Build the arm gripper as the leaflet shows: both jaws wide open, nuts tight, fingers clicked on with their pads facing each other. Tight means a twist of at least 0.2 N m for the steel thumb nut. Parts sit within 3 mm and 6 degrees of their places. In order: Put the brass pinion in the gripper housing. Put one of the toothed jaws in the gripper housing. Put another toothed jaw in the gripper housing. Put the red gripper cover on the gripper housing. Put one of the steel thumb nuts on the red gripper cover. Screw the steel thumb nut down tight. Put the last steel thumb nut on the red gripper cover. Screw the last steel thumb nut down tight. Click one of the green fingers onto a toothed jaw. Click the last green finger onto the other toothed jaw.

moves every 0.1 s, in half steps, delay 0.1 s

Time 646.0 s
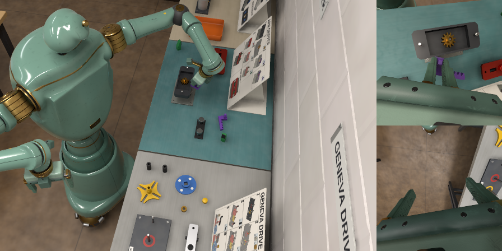C555 R399784384500600499599500516110e328745380 L519817536466589530550490586013e501757582

L454510505500456500500
L468512503500470502500
L480512502500482502500
L490508501500490500500
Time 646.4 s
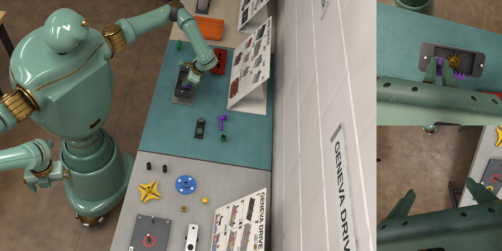C555 R398784384501600499599500516110e328745380 L509819536459590517520490598013e496759590

hold
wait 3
L500500502
L500500504
hold
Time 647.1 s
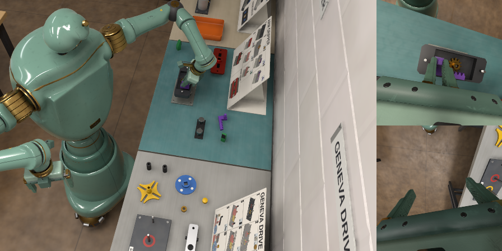C555 R398784384501600499599500516110e328745380 L508821537458590515515490598013e496759591

hold
hold
L500500500
L502504498
L502508498498502500500
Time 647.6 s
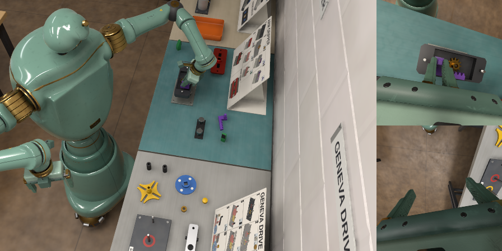C555 R398784384501600499599500516110e328745380 L508821537458590515515490598013e496760591

L500510498
L500508500
L500506500
L502506500
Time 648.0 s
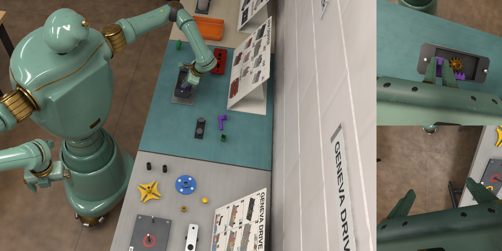C555 R398784384501600499599500516110e328745380 L508823537458590515516491598013e496760590

L502506498
hold
L500502500498500500500
L500502502496500500500
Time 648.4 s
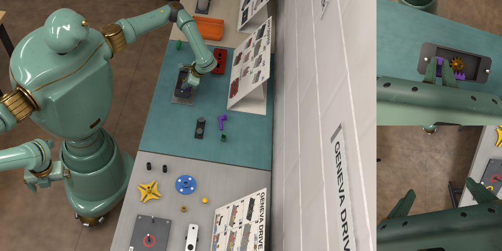C555 R398784384501600499599500516110e328745380 L508824536458590515516491598013e496760590

L500504502494500501500
L500504502492500501500
L500504502490500501500
L498504502492500501500
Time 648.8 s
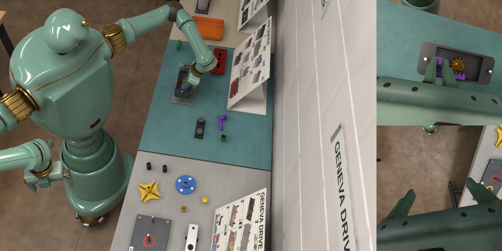C555 R398784384501600499599500516110e328745380 L508825537457590511516496599013e495761591

L498506500494500501500
hold
L500502500
hold
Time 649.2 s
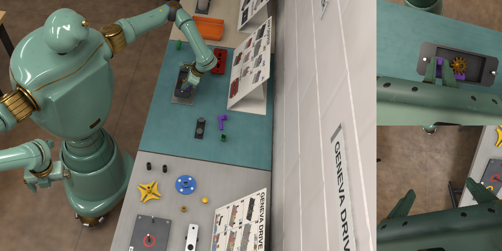C555 R398784384501600499599500516110e328745380 L508826537457590508516499599013e494761593

hold
L498500500500500500515
L498500500500500500511
hold
hold
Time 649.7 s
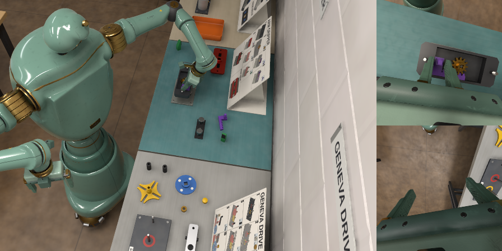C555 R398784384500600499599500516110e328745380 L508826537457590508516499599024e494761593

L500490500
L500474500
L513462493500498496500
L538458480499494490500
L567470465498490482500
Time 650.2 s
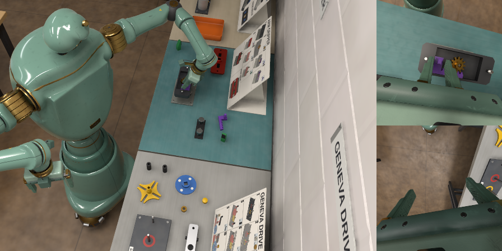C555 R398784384501600499599500516110e328745380 L509822536458590507516499599024e494761593

L588494453498488476500
L597518446497488472508
L600530441497486470500
L600534441497486468500e530498441
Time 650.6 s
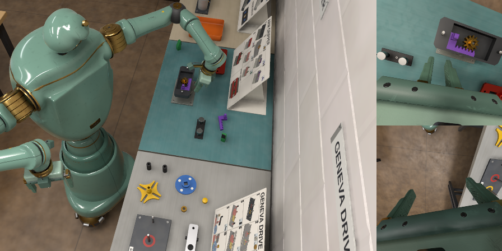C555 R398784384501600499599500516110e328745380 L526820527471596503508499600031e500758584

L599536445499486468500e528498437
L597538448499488470500
L593542448499488474500
L578540458500490480500
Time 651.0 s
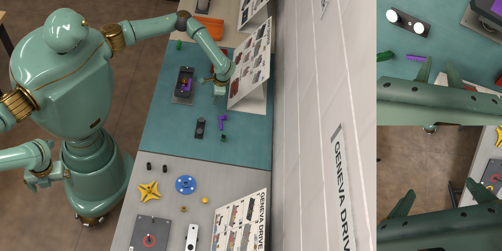C555 R398784384501600499599500516110e328744380 L546827516491600501498499600032e506759571

L553534472501492488500
L531522487
L512510495
hold
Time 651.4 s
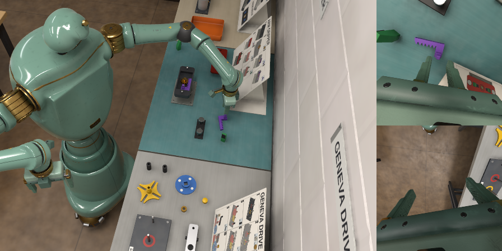C555 R399784384500600499599500516110e328744380 L558834509499600501492499600032e509762559

L500500500
hold
L500504500
L500514500
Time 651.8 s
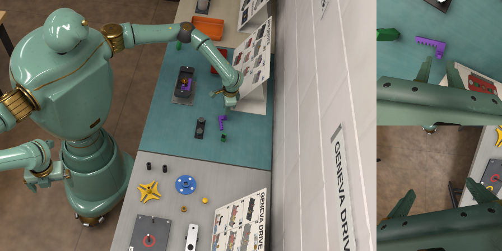C555 R398784384501600499599500516110e328744380 L558834509500600501492499600032e509763559

L500530500
L500546502
L500548502
L498536502
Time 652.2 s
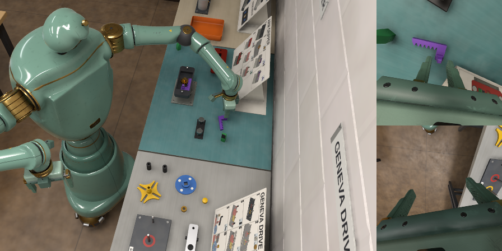C555 R398784384501600499599500516110e328744380 L558842509499600501492499600032e509765557

L500524500500498498500
L500514500
L500508500
hold
